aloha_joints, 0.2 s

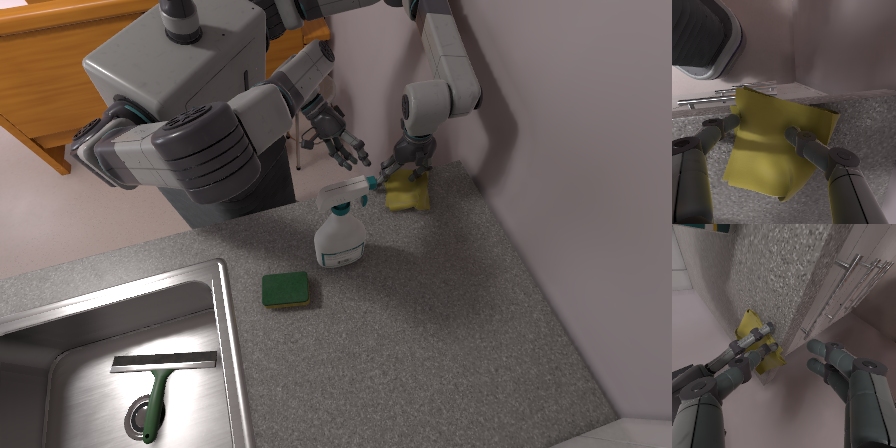R joints 133 5 -102 116 -110 89 127, 463 54 959, 72 -6 -69, -66 22 -71, 50, tips 0 -35 146, 12 33 146, -12 33 146. L joints 123 29 -108 87 -77 83 92, 589 89 931, 5 4 -100, 80 60 7, 64, tips 0 9 145, 12 -55 146, -12 -88 140. Torso joints 164. Camera 664 -423 1602, -23 41 -88, 88 47 -1
[2.143, 0.511, -1.887, 1.523, -1.340, 1.448, 1.598, 0.50, 0.000, 0.009, 0.145, 0.012, -0.055, 0.146, -0.012, -0.088, 0.140, 2.327, 0.091, -1.781, 2.030, -1.914, 1.548, 2.210, 0.40, 0.000, -0.035, 0.146, 0.012, 0.033, 0.146, -0.012, 0.033, 0.146, 0.164]

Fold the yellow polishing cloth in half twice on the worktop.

[2.143, 0.512, -1.890, 1.527, -1.347, 1.445, 1.602, 0.50, 0.000, 0.009, 0.145, 0.012, -0.054, 0.147, -0.012, -0.087, 0.140, 2.323, -0.002, -1.816, 1.976, -1.978, 1.549, 2.178, 0.40, 0.000, -0.034, 0.146, 0.012, 0.033, 0.146, -0.012, 0.033, 0.146, 0.163]
